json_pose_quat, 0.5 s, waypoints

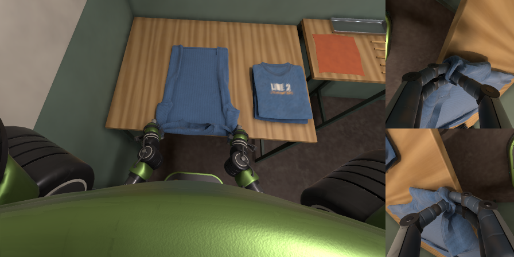R 366 -171 36, 51 0 -86, -82 32 -48, 0, tips 0 -7 142, 12 7 144, -12 8 144. L 369 189 37, 50 0 -86, 82 31 48, 0, tips 0 8 142, 12 -7 144, -12 -6 144. Base. Camera 85 4 834, 35 3 -94, 7 -100 0
{"right": {"position": [0.366, -0.171, 0.036], "rotation": [0.213, -0.563, 0.783, -0.153], "gripper": 0.000, "thumb": [0.000, -0.007, 0.142], "index": [0.012, 0.007, 0.144], "middle": [-0.012, 0.008, 0.144]}, "left": {"position": [0.369, 0.189, 0.037], "rotation": [0.211, 0.566, 0.782, 0.153], "gripper": 0.000, "thumb": [0.000, 0.008, 0.142], "index": [0.012, -0.007, 0.144], "middle": [-0.012, -0.006, 0.144]}, "base": [0.000, 0.000, 0.000]}

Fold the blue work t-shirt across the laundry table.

{"right": {"position": [0.393, -0.172, 0.029], "rotation": [0.208, -0.596, 0.758, -0.165], "thumb": [0.000, 0.010, 0.132], "index": [0.012, -0.005, 0.138], "middle": [-0.012, -0.005, 0.138]}, "left": {"position": [0.396, 0.190, 0.031], "rotation": [0.207, 0.601, 0.754, 0.166], "gripper": 0.001, "thumb": [0.000, -0.010, 0.132], "index": [0.012, 0.007, 0.138], "middle": [-0.012, 0.006, 0.137]}, "base": [0.001, 0.000, 0.000]}
